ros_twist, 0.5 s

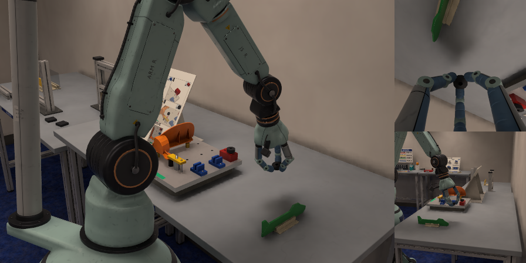R 363 -233 106, 27 -16 -95, 39 92 -5, 20, tips 0 -17 146, 14 8 146, -18 9 146. Base. Camera -623 -450 612, 84 39 -38, 43 -90 1

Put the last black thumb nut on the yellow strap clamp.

twist: {linear: {x: -0.035, y: 0.246, z: 0.058}, angular: {x: -0.23, y: 0.28, z: 1.54}}
gripper: {position: 0.005}
thumb: {thumb_x: 0.000, thumb_y: 0.000, thumb_z: 0.000}
index: {index_x: 0.000, index_y: 0.000, index_z: 0.000}
middle: {middle_x: 0.000, middle_y: 0.000, middle_z: 0.000}
cmd_vel: {linear: {x: 0.000, y: 0.000}, angular: {z: 0.000}}
